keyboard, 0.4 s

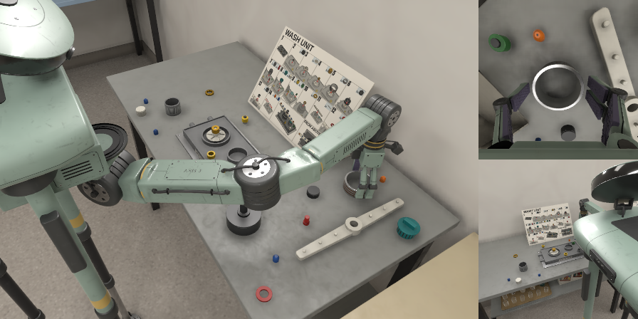R 343 793 738, 0 100 0, -2 0 -100, 97. Base. Camera 824, 0 69 72, 100 0 0

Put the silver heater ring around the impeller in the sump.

> x24
